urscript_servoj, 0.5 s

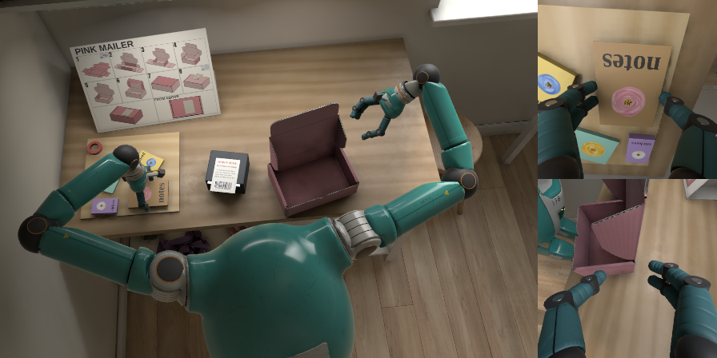R joints 24 88 26 91 131 -101 19, 415 -394 972, 0 70 -72, 100 1 0, 58, tips 0 -38 145, 12 37 147, -12 37 147. L joints 117 90 -93 120 97 -75 43, 453 284 831, 1 0 -100, -98 20 -1, 85, tips 0 53 145, 12 -49 147, -12 -49 147. Torso joints 365. Base. Camera -302 57 2286, 43 -9 -90, -27 -96 -3
servoj([0.4223, 1.5374, 0.4502, 1.5917, 2.2870, -1.7567, 0.3286]) # right
rq_move(137) # right
set_thumb([0.000, -0.038, 0.145]) # right
set_index([0.012, 0.037, 0.147]) # right
set_middle([-0.012, 0.037, 0.147]) # right
servoj([2.0438, 1.5630, -1.6183, 2.0970, 1.6893, -1.3006, 0.7508]) # left
rq_move(84) # left
set_thumb([0.000, 0.053, 0.145]) # left
set_index([0.012, -0.049, 0.147]) # left
set_middle([-0.012, -0.049, 0.147]) # left
set_torso([0.365])
set_base([0.000, 0.000, 0.0000])

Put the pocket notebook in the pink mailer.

servoj([0.4211, 1.5337, 0.4433, 1.5919, 2.2835, -1.7543, 0.3246]) # right
servoj([2.1657, 1.5293, -1.5223, 2.1848, 1.8092, -1.4289, 0.6386]) # left
rq_move(114) # left
set_thumb([0.000, 0.044, 0.146]) # left
set_index([0.012, -0.041, 0.147]) # left
set_middle([-0.012, -0.042, 0.147]) # left
set_torso([0.368])
set_base([0.000, 0.000, -0.0001])
